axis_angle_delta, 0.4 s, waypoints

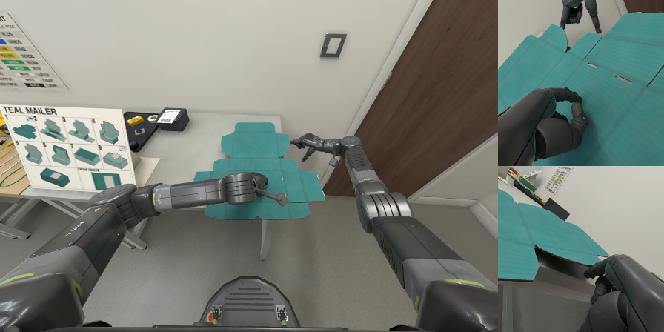R 668 -214 846, 30 46 -84, 46 70 54, 71, tips 15 -12 123, 15 104 124, 6 43 74, -10 40 66, -22 39 60. L 415 -28 859, 2 -1 -100, -94 34 -2, 0, tips 33 -78 95, 29 -111 121, 6 -40 64, -10 -38 59, -22 -37 55. Base. Camera 92 0 1384, 67 1 -75, 1 -100 0

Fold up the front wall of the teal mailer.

right position: -1.0 0.9 4.3; rotation: 0.64 -0.36 0.67 9.9; gripper: 7.1; thumb: 0.0 0.1 0.1; index: 0.1 0.4 -0.1; middle: 0.0 0.0 0.0; ring: 0.0 0.0 0.0; little: 0.0 0.0 0.0
left position: -0.2 0.1 -0.3; rotation: 0.54 0.84 0.07 1.1; thumb: 0.0 0.0 0.0; index: -0.1 0.4 0.2; middle: 0.0 0.0 0.0; ring: 0.0 0.0 0.0; little: 0.0 0.0 0.0
base: 0.0 0.0 0.0
